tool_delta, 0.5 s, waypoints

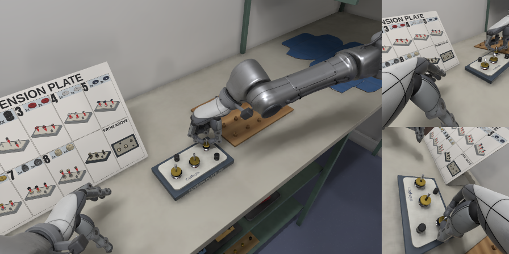R 24 550 523, 2 100 -7, -99 3 14, 2, tips 18 37 122, 19 64 124, 7 48 73, -11 44 65. L -206 523 277, 38 89 26, 31 14 -94, 104, tips 9 10 133, 25 -112 135, 6 -113 135, -11 -113 131. Base. Camera 601, -3 68 73, 100 4 0

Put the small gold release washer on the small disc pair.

R500500504500500500498t500503499i500497499m500500500r500500500 L500500500
